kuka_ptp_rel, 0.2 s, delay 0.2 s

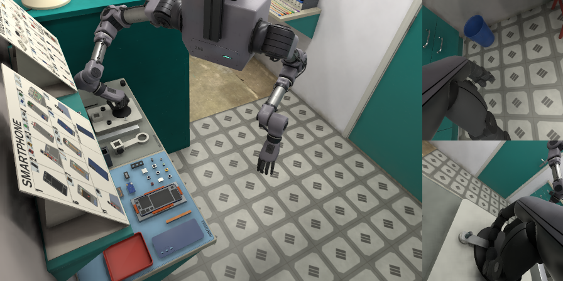R joints -28 70 113 102 -86 -120, 214 -414 879, 1 14 -99, -67 74 10, 4, tips 15 32 108, 22 57 110, 5 45 62, -12 43 56, -28 40 51. L joints -57 7 126 0 -51 0, 82 305 766, -33 10 -94, -94 8 34, 96, tips 15 12 123, 26 -105 124, 5 -106 125, -16 -106 122, -40 -102 103. Torso joints 510. Base. Camera 1024 421 1857, -62 -27 -73, -44 89 5

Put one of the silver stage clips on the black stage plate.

R: PTP_REL {A1 -0.71, A2 1.47, A3 0.45, A4 1.09, A5 1.22, A6 -0.07}
R: GRIP(12.6)
R: SET_thumb({thumb_x -0.1, thumb_y -7.1, thumb_z 0.1})
R: SET_index({index_x 1.1, index_y 8.5, index_z -1.0})
R: SET_middle({middle_x 0.0, middle_y -1.0, middle_z 3.1})
R: SET_ring({ring_x -0.1, ring_y -1.0, ring_z 3.1})
R: SET_little({little_x -0.2, little_y -1.1, little_z 2.0})
L: PTP_REL {A1 -0.03, A2 0.05, A3 0.01, A4 0.00, A5 0.02, A6 0.04}
